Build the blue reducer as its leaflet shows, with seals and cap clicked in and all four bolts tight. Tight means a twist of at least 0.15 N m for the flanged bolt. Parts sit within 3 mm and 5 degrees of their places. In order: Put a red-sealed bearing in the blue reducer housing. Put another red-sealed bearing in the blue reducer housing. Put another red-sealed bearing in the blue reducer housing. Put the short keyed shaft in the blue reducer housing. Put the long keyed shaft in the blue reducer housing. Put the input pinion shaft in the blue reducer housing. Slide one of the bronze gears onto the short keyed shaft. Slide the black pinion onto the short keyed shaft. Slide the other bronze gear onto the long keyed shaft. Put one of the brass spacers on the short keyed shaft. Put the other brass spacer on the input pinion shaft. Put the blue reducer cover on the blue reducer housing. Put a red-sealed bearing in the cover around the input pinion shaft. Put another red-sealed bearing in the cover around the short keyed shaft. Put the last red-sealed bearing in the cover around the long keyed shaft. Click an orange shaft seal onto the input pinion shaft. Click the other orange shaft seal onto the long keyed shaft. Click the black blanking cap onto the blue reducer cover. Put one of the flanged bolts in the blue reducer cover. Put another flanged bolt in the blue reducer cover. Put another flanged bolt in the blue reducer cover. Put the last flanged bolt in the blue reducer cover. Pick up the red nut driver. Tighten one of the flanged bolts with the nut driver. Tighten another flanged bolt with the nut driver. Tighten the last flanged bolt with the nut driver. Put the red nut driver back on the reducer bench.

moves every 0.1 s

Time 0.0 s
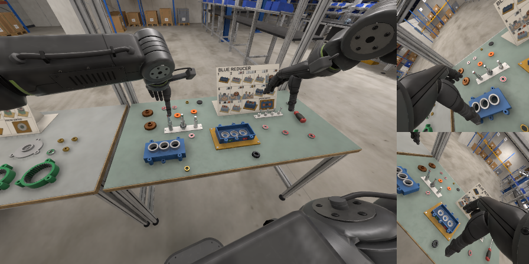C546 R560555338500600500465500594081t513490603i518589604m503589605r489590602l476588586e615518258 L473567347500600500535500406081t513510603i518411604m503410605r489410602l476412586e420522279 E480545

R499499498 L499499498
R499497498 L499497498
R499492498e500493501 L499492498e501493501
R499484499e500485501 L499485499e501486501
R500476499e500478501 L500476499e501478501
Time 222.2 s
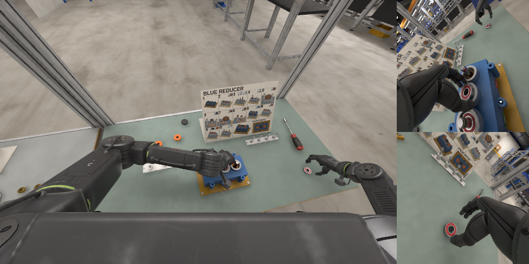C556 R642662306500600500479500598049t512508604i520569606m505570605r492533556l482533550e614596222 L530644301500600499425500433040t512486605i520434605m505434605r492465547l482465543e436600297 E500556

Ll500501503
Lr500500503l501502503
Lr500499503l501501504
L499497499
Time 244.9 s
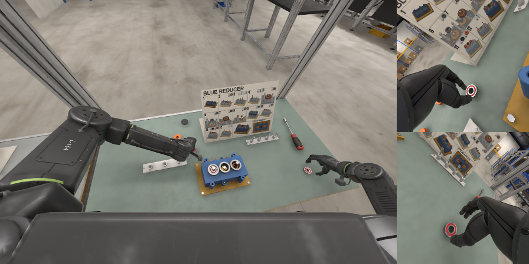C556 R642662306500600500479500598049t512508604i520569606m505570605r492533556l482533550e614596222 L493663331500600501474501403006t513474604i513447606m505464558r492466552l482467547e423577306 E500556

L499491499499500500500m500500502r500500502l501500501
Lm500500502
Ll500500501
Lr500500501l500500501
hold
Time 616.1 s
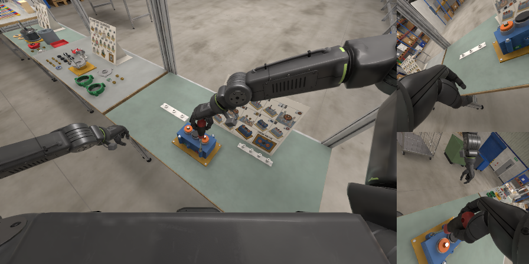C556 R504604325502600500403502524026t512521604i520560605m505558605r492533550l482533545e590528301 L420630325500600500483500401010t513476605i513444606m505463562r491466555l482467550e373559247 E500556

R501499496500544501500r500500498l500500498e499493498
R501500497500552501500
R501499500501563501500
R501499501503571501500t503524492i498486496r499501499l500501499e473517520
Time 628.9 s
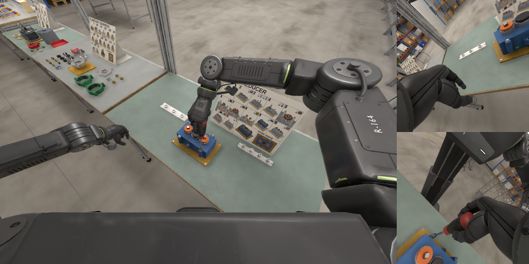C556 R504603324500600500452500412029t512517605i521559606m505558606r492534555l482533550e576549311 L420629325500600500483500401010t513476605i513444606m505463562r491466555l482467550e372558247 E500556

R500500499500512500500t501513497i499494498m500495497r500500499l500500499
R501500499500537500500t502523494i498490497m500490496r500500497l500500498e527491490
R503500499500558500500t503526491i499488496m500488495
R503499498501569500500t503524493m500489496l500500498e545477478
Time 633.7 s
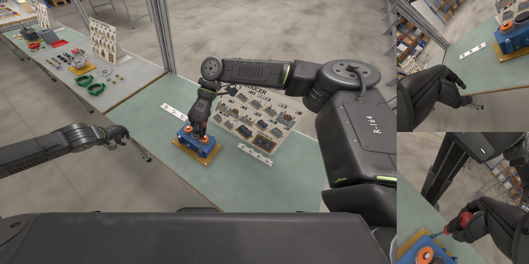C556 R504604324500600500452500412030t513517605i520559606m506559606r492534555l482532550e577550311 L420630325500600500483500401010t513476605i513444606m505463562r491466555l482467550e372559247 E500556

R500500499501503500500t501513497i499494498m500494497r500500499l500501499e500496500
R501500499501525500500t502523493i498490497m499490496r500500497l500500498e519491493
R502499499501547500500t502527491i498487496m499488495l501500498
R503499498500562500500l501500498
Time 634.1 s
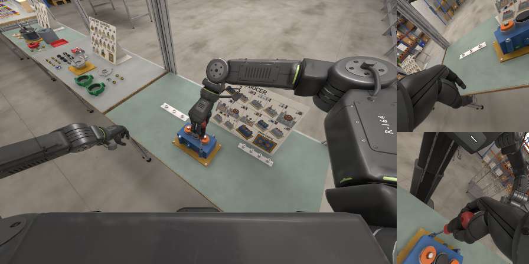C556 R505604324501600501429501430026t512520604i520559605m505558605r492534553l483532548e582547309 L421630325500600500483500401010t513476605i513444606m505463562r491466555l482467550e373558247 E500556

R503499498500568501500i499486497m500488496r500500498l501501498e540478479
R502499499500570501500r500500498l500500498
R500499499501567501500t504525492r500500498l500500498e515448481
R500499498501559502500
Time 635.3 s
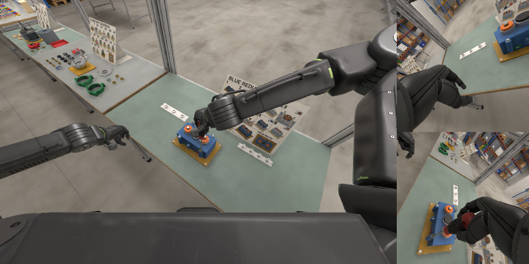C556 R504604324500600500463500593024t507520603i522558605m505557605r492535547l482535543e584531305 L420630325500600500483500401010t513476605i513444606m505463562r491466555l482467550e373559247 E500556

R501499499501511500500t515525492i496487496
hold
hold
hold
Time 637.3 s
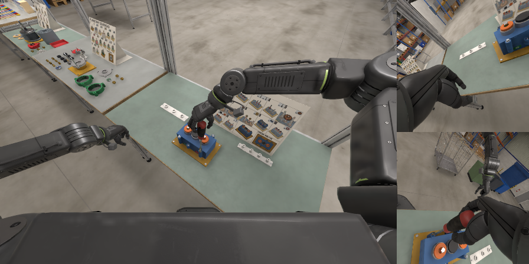C556 R504604324502600500405502469038t512514604i520565606m505564605r491534554l482532549e591542304 L420630325500600500483500401010t513476605i513444606m505463562r491466555l482467550e372559247 E500556

R499498498499448502500r500500502l500500501
R499498498499468502500
hold
Rt500501500i500498499m500499500
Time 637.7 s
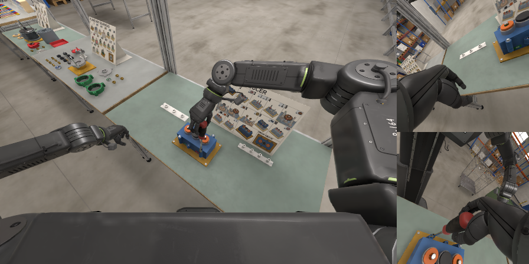C556 R504604324500600499423499436038t512514604i520565606m505564605r491534556l482532550e586548307 L421630325500600500483500401010t513476605i513444606m505463562r491466555l482467550e373558246 E500556

Rt500506500i500494499m500494500
Rt500510500i500495500m500496500
R501500499t500504500i500496500m501495500
Rt500503500i500496500m501495500
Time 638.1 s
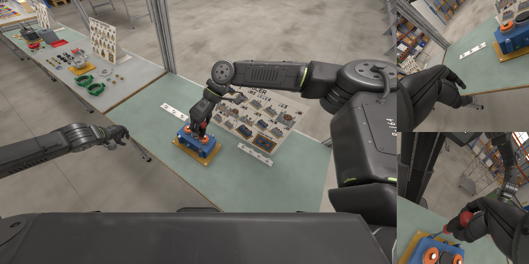C556 R504604324500600500423500436027t512520604i520559605m505560605r491534556l482532550e585548308 L420630325500600500483500401010t513476605i513444606m505463562r491466555l482467550e373558247 E500556

Ri500499500m500499500
Rt502516496i499494499m499495498r500500498l500501499
Rt503528490i498489497m499490495l501500498
Rt504531487i498485495m500486494r500500497l501500498
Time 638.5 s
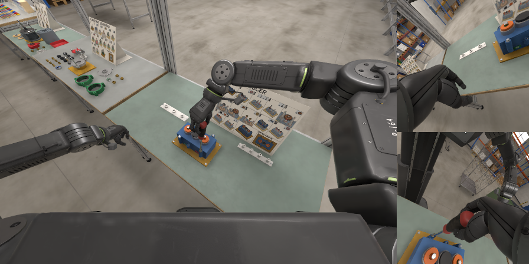C556 R504604324500600500423500436023t513523604i520559605m505559605r491534554l482533548e585548308 L420630325500600500483500401010t513476605i513444606m505463562r491466555l482467550e373558247 E500556

R501500499501508500500t503529488l501500498
R501500499501519500500t503529488i498483495m500484494r500500498l501500498
R501500498501528500500r500500498e517490491
R502500498500533500500t505530487r500500498l500500498
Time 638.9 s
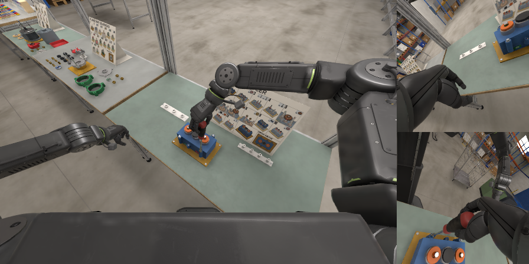C556 R504604324500600501414501449023t510523604i520557605m506559605r492533552l483533546e588547306 L420630325500600500483500401010t513476605i513444606m505463562r491466555l482467550e373558247 E500556

R502500498500534500500t507529488i498486495m499485494r500500498
R502499499500534500500t510527489i498487496r500500498l500500498
R501499499500528501500t512525491i498489497m498486495r500501498l500501498e509482492
R501499499500518501500t513524491i497490497r500501498
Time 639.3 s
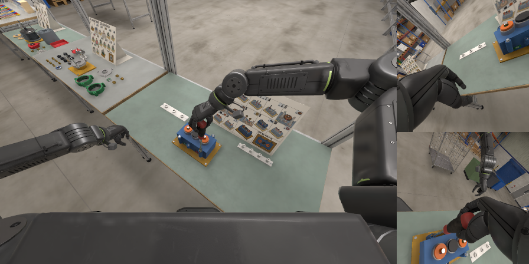C556 R504604324501600500401501484022t506523604i521556605m506559605r492534549l482533544e593541303 L420630325500600500483500401010t513476605i513444606m505463562r491466555l482467550e373559247 E500556

Rt513523492m498487495
R501500499500504500500t513522493i497491498m499488496r500501499l500501500
Rt514522493
Ri498490497r500501499l500501500
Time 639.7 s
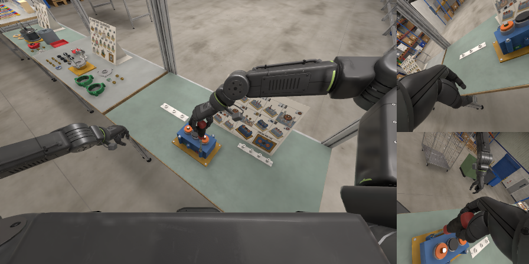C556 R504604324500600500400500491023t508523604i521557605m505559605r492535548l482534543e593540302 L420630325500600500483500401010t513476605i513444606m505463562r491466555l482467550e373559247 E500556

Rt514521493m500489496r500501499l500501499
hold
R501500499500503500500t514523492m500488496
R501500499500510500500t514524491i497489497
R501500499501518500500
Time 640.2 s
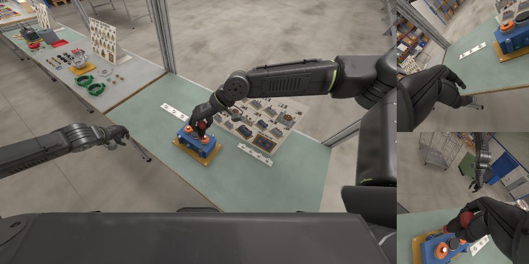C556 R504604324500600500400500496023t509522604i521557605m505559605r492536547l482535542e593539302 L420630325500600500483500401010t513476605i513444606m505463562r491466555l482467550e373559247 E500556

R502500499501523500500t515525490i497488496m499487495
R502500499500523500500e495473495
R501500499500517500500
R501499499500510500500t516526489i497487496
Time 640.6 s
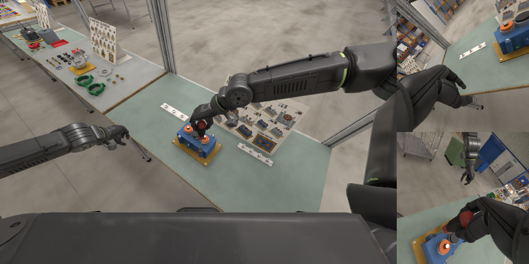C556 R504604324500600500402500518022t509523604i521558605m504558605r492536547l482535542e592531301 L420630325500600500483500401010t513476605i513444606m505463562r491466555l482467550e373558247 E500556

R501499499500505500500t515526489i496485495
Rt516526489
hold
hold
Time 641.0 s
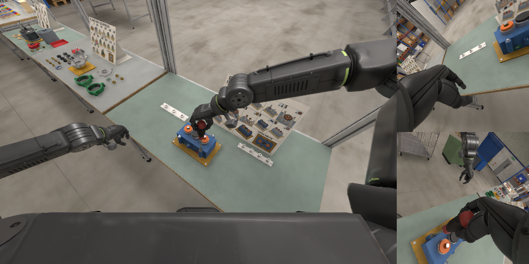C556 R504604324500600500402500520022t509523604i521558605m504557605r492536547l482535542e592530300 L420629325500600500483500401010t513476605i513444606m505463562r491466555l482467550e372558247 E500556

R501499499500506500500
R501499499500510500500
R501500499500511500500
R501499499501509500500t516525490
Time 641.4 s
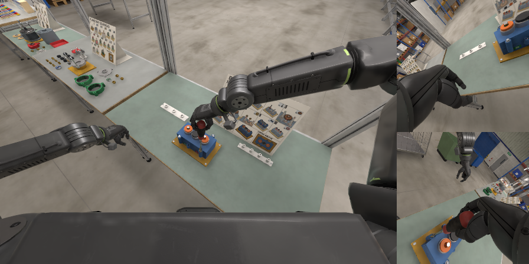C556 R504604324500600500404500528022t509523604i521558605m504557605r492536547l482535542e591528300 L420629325500600500483500401010t513476605i513444606m505463562r491466555l482467550e373558247 E500556

hold
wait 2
Rt516524490m500489496
hold
hold
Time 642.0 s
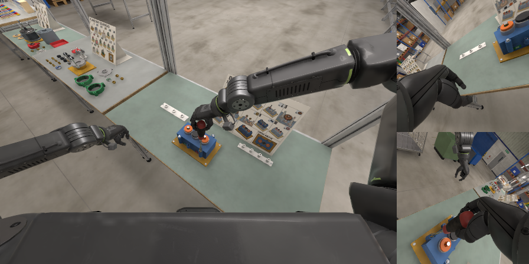C556 R504604324500600500405500530022t509523604i521558605m504557605r492536547l482535542e591526300 L420629325500600500483500401010t513476605i513444606m505463562r491466555l482467550e373558247 E500556

R500499499500498500500t508512497i498492498m500495498
R499499499500495500500t500501500i500499500m501500500
R499499499500493500500t500499500i500501500m500501500
R500499499500494501500t501499500i500502500m500502500
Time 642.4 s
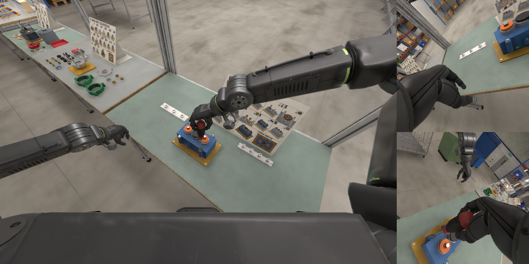C556 R504604324501600500403501525025t508521604i522559605m504558605r492536547l482535542e591527300 L420629325500600500483500401010t513476605i513444606m505463562r491466555l482467550e373558247 E500556

R501500499500503500500t501499500i500502500m500503500
R501500499500512500500t501498500i500503500m500503500e499497500
R501499498500513500500t502493500i499506500m500505500r500500502l500499503
Rt504493500i499504500m501503500r500499503l500499502
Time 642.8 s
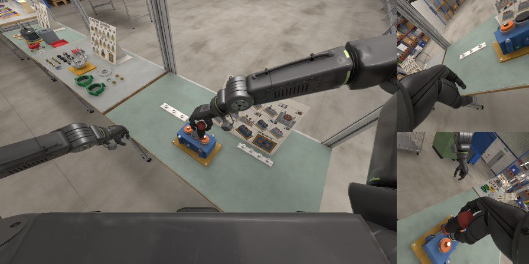C556 R504604324501600500406501533035t510516604i521564605m504563605r492536548l482535544e591527300 L420630325500600500483500401010t513476605i513444606m505463562r491466555l482467550e373559247 E500556

Rt503496500i499501500r500498506l501498505
R501500499t502504500i499496500m501498500r500498507l501498506
Ri499491500m501496500
Rt501505500i499495500m500496500
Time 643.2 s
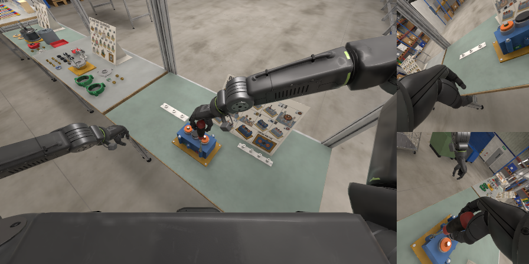C556 R504604324500600500406500535031t512517604i520561605m505561605r492533555l482532550e591527300 L420630325500600500483500401010t513476605i513444606m505463562r491466555l482467550e373559247 E500556

Rt500499500m500496500
Ri500501499m500496500
R501499499t501503500i500497500m500499500
R501497499t502513498i499493499m500497499r500501498l500501498
R501495499t501515498r500500497l501500498
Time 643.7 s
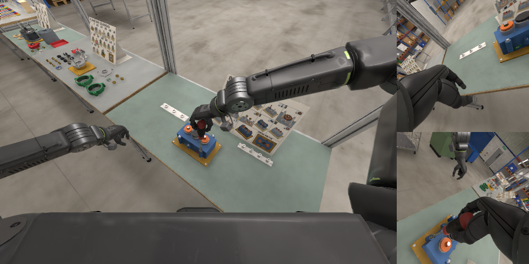C556 R504604324500600500406500535030t512517604i520559605m505559605r492533556l482532550e591527300 L420630325500600500483500401010t513476605i513444606m505463562r491466555l482467550e373559247 E500556

R501493499t501515497i499493498m500495498l501500498
R501491498t501516496i499491497m500493497r500500498l501500498
R501490498r500500498l500500498
R501489498t502518495i499489497m500491497r500500498l500500498
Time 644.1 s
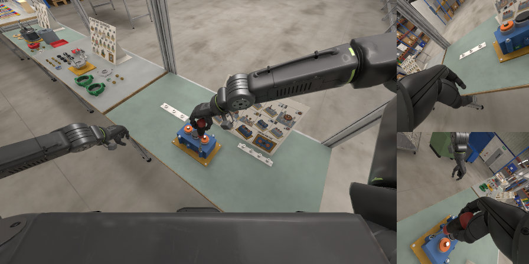C556 R504601324500600500406500535027t512519604i520558605m505558605r492534552l483533547e591526299 L420630325500600500483500401010t513476605i513444606m505463562r491466555l482467550e373559247 E500556

R501488498i499489498r500500498l500500498
R501491498t502520494i498488497r500500498
Rt502522493i498487497m499490497r500500498l500500498
Rr500501498l500501498
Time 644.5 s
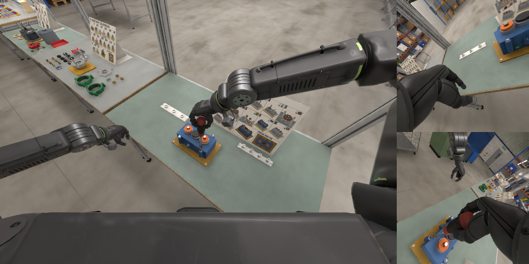C556 R504599324500600500406500535026t512519604i520558605m505558605r492533550l482533545e592525299 L420630325500600500483500401010t513476605i513444606m505463562r491466555l482467550e373559247 E500556

R501499499
hold
hold
R499490506500496500500r499501499l500501499
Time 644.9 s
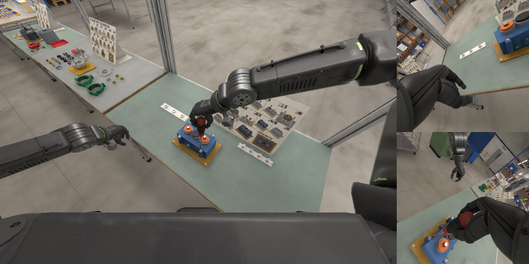C556 R504599324500600500406500535026t512520604i521558606m504558605r492534548l482534543e592525299 L420630325500600500483500401010t513476605i513444606m505463562r491466555l482467550e373559247 E500556

R497482516500491500500
R492479533500484500500
R488482548500479500500
R485488558500476501500e472537526
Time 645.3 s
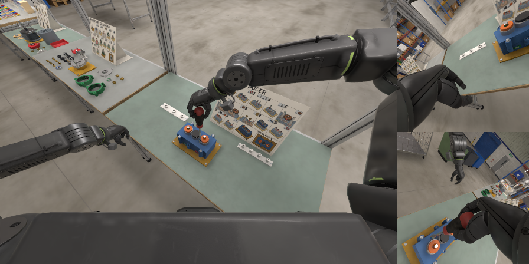C556 R501593333501600500402501521026t512520604i521558606m504558605r491535547l482535543e590530302 L420630325500600500483500401010t513476605i513444606m505463562r491466555l482467550e372559247 E500556

R484492563500475501500e460537528
R484497564501475501500e450537527
R484500562501475501500e437533525
R486507555501477501500
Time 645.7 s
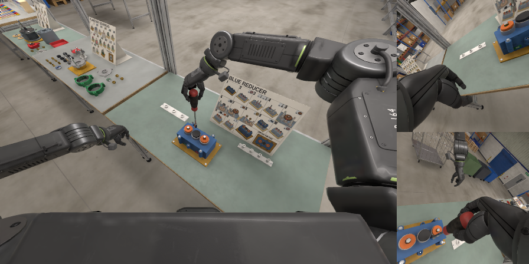C556 R496592354501600499400501493026t512520604i521558606m504558605r491535547l482535543e575541310 L420630325500600500483500401010t513476605i513444606m505463562r491466555l482467550e373558246 E500556

R488512545501480501500
R493516528501486501500
R497516514501491500500
R500512504
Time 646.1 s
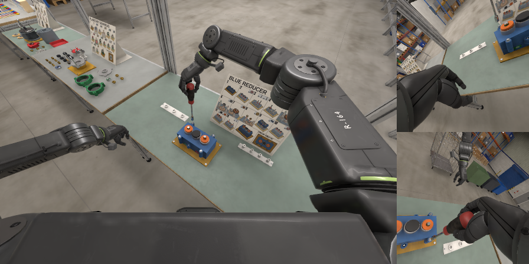C556 R493595366500600499403499476025t512520604i521558606m504558605r491535547l482535543e557549314 L421630325500600500483500401010t513476605i513444606m505463562r491466555l482467550e373558246 E500556

hold
R502502499
R502500499501500500500t502521494i497486496r500501499
R501499499501500500500
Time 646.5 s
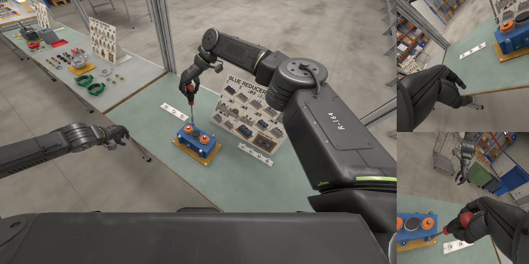C556 R493598367500600500404500473025t512520604i521558606m504558605r491535547l482535543e555551314 L421629325500600500483500401010t513476605i513444606m505463562r491466555l482467550e373558246 E500556

R501499499
hold
hold
hold
hold
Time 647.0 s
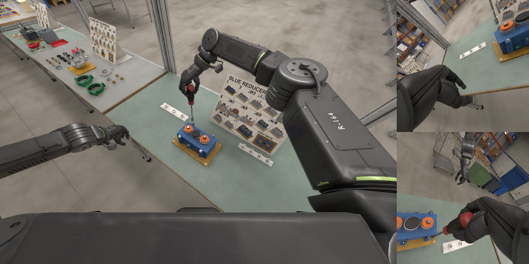C556 R493598367500600500404500473026t512519604i520558606m504558605r491536547l482535542e555550314 L421629325500600500483500401010t513476605i513444606m505463562r491466555l482467550e373558246 E500556

R501500497500508500500
R501501495500515500500
R502502495500521500500
R502501496500523501500e525490497
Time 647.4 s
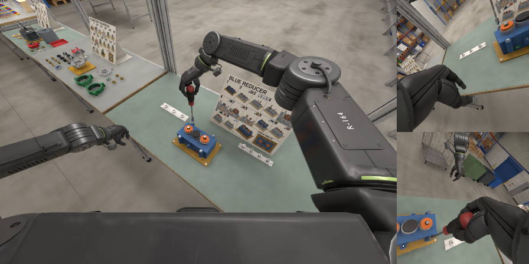C556 R493598366501600500401501489026t512519604i520558606m504558605r491536547l482535542e561550314 L421629325500600500483500401010t513476605i513444606m505463562r491466555l482467550e373558246 E500556

R502501497500524501500
R501501498500524501500
R500502498500524501500
R500502499500524501500
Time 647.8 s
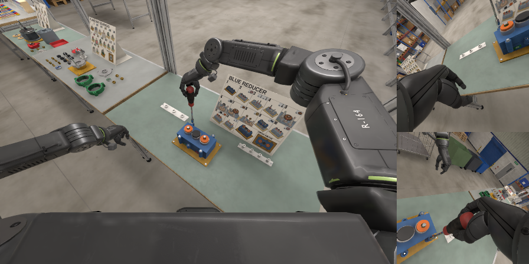C556 R492600366500600500401500516026t512519604i520558606m504558605r491536547l482535542e567546313 L420630325500600500483500401010t513476605i513444606m505463562r491466555l482467550e373558246 E500556

R501502499500524500500
R501502499500523500500
R501501499500520500500t501522494m501490497e500481497
R501501499500517500500
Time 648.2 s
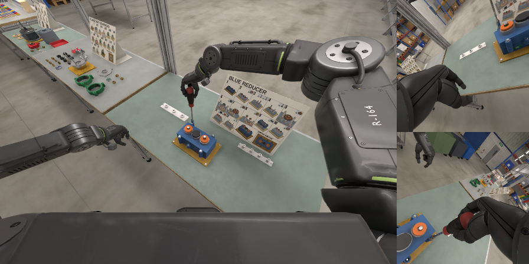C556 R492600366500600500409500541026t512519604i520558606m504558605r491536547l482535542e569540312 L420630325500600500483500401010t513476605i513444606m505463562r491466555l482467550e373558246 E500556

R501500498500513500500
R501499498501510500500
R501499498501506500500
R501499499500504500500
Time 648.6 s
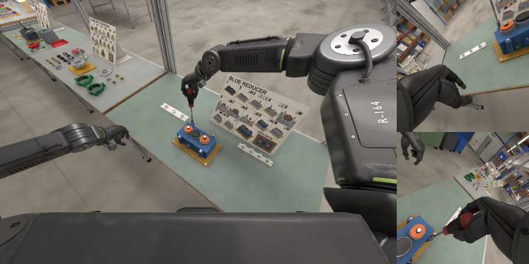C556 R492601366500600500414500550026t511519605i520557606m505558605r491536547l482535542e569536311 L420630325500600500483500401010t513476605i513444606m505463562r491466555l482467550e373558247 E500556

R501499499
hold
hold
hold
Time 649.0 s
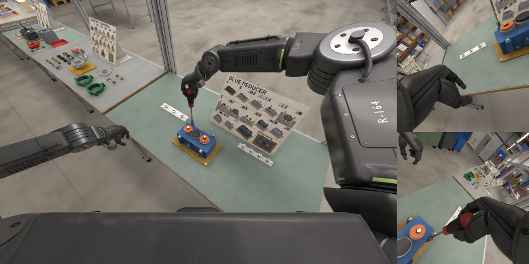C556 R492601366500600500414500551026t511519605i520557606m505558605r491536547l482535542e569535311 L420630325500600500483500401010t513476605i513444606m505463562r491466555l482467550e373558246 E500556

hold
R502498500500502500500
R503498501500504500500
R503499501501505500500
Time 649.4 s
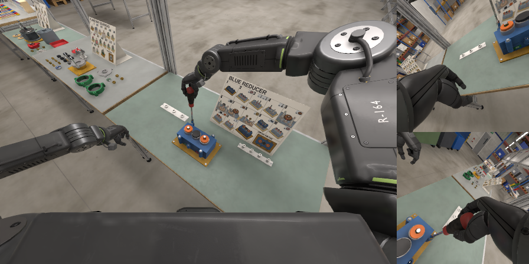C556 R493601367500600500416500554026t511519605i520557606m505558605r491536547l482535542e568535311 L420630325500600500483500401010t513476605i513444606m505463562r491466555l482467550e373558247 E500556

R502499500501505500500
R502499499500504500500
R501499499500503500500t503522493
hold
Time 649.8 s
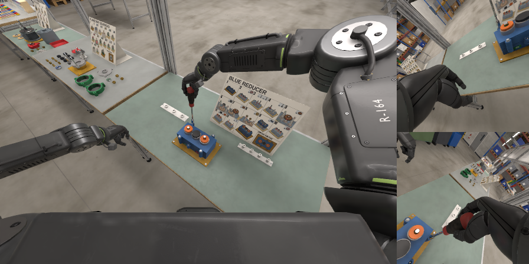C556 R493601367500600500418500557026t511519604i520557606m505558605r491536547l482535542e568533311 L420630325500600500483500401010t513476605i513444606m505463562r491466555l482467550e373558247 E500556

hold
hold
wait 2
R501499498500502500500
R501499498500503500500
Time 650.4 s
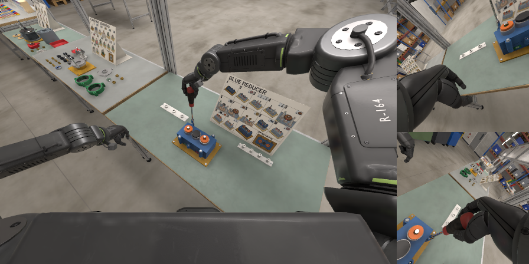C556 R493601367500600500419500558026t511519604i520557606m505558605r491536547l482535542e568533310 L420630325500600500483500401010t513476605i513444606m505463562r491466555l482467550e373558247 E500556

R501500498500504500500
R501501499500505500500
R501501499500505501500e493493499
R501501499500506500500
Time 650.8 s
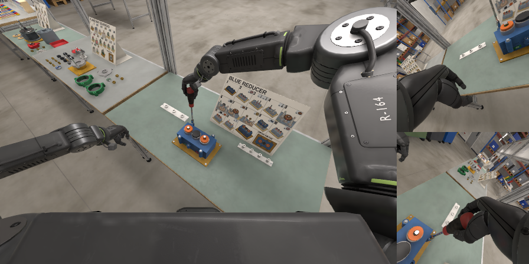C556 R493601367500600500422500562026t511519604i520557606m505558605r491536547l482535542e566531310 L420630325500600500483500401010t513476605i513444606m505463562r491466555l482467550e373558247 E500556

R502500499500510500500e492490498
R502500498500514500500e492490498
R502499498501518500500e491489498
R501499498501520500500e490490498
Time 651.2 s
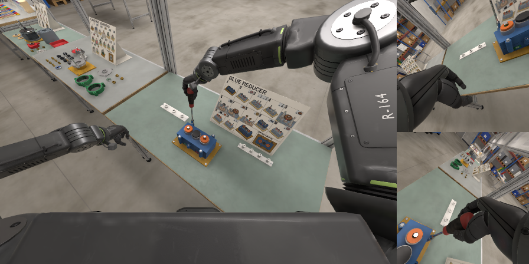C556 R493602367500600500433500574026t511519604i520557606m505558605r491536547l482535542e564527309 L420630325500600500483500401010t513476605i513444606m505463562r491466555l482467550e373558246 E500556

R501499499501521500500
R501499499500519500500e492497500
R501500499500510500500t504522493e501507502
R501500498500499500500e510517505
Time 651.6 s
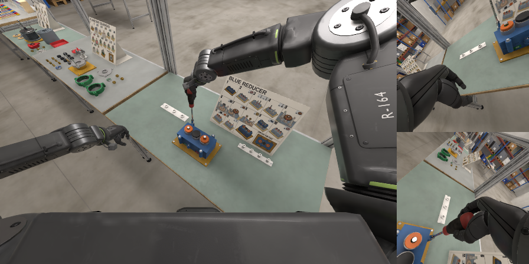C556 R493602368500600500447500585026t512519604i520557606m505558605r491536547l482535542e562525309 L421630325500600500483500401010t513476605i513444606m505463562r491466555l482467550e373558247 E500556

R501502499500494500500e512520505
R502502499500494500500
hold
R501500498
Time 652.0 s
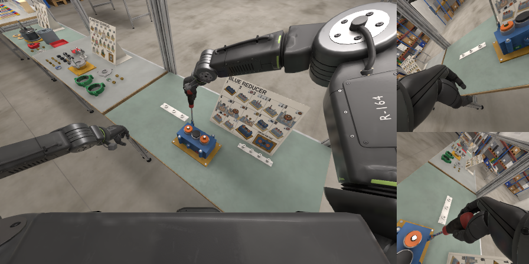C556 R493603368500600500442500582026t513519604i520558606m505558605r491536547l482535542e565530310 L420630325500600500483500401010t513476605i513444606m505463562r491466555l482467550e373558246 E500556

hold
hold
hold
hold
R502500498500517500500t502525492i498485495m501489495e499509503
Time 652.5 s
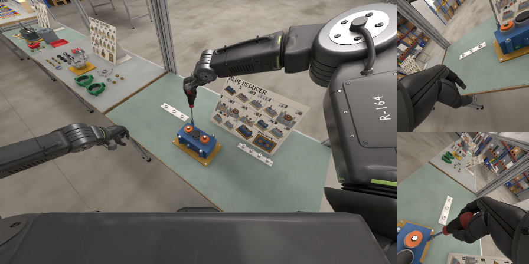C556 R493603367500600500442500581026t513519604i520558606m505558605r491536547l482535542e565530310 L421630325500600500483500401010t513476605i513444606m505463562r491466555l482467550e373558247 E500556

R501500498500535500500t502526491i498484494e496517505
R501499498501549501500e486519507
R501499500501554501500t504526491i497485495
R500499500501555500500
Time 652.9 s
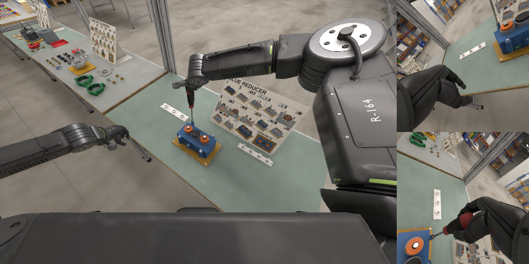C556 R493603367500600499482501598026t511519604i521557605m506558605r491536547l482535542e562535312 L420630325500600500483500401010t513476605i513444606m505463562r491466555l482467550e373559247 E500556

R500499499501553500500e456499501
R501499498501539499500
hold
hold
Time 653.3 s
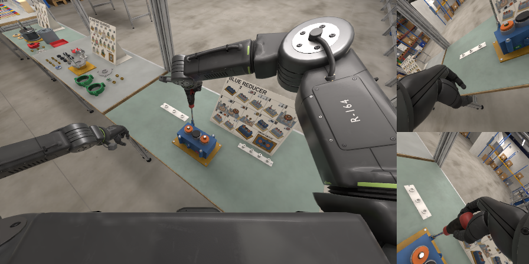C556 R493603367500600500529500596026t511519604i520557605m506558605r491536547l482535542e552534312 L421630325500600500483500401010t513476605i513444606m505463562r491466555l482467550e373559247 E500556

hold
hold
R501499499
R500499499500499500500t503514497i498492498m500494498
